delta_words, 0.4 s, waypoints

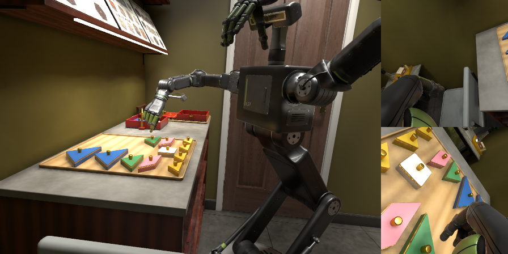R -166 258 1102, -25 97 4, -14 0 -99, 13, tips 15 27 125, 15 66 126, 6 44 74, -10 40 66, -21 39 60. L 134 -80 632, 0 100 0, 93 0 38, 96, tips 15 12 123, 21 -106 124, 4 -106 125, -13 -107 122, -28 -104 102. Base. Camera 1196, 1 22 98, 100 -4 0

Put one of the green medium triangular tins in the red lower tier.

R left 2 down 33 near 1 ccw 1 open 1t500500500i500500500m500500500r500501500l500500500 L right 0 tipaway 0 B500500500
